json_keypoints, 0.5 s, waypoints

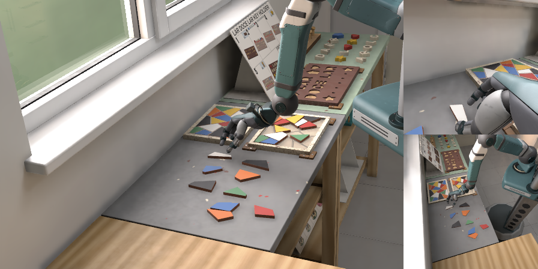R 465 416 40, -2 65 -76, 100 1 -2, 21, tips 15 22 124, 15 72 126, 7 44 74. Base. Camera -1030 974 866, 85 -28 -44, -34 -94 -8
{"arm": {"points": [467.6, 338.2, 131.3, 444.3, 416.2, 40.7, 485.4, 416.7, 39.9], "thumb": [14.8, 21.7, 124.1], "index": [15.1, 72.2, 125.5], "middle": [6.5, 43.6, 73.8]}, "base": [0.0, 0.0, 0.000]}

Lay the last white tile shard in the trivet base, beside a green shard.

{"arm": {"points": [467.0, 342.0, 119.2, 443.5, 420.2, 28.9, 484.4, 420.9, 28.1], "thumb": [14.9, 21.7, 124.1], "index": [15.3, 71.9, 124.9], "middle": [6.5, 43.7, 73.2]}, "base": [0.1, 0.0, 0.000]}
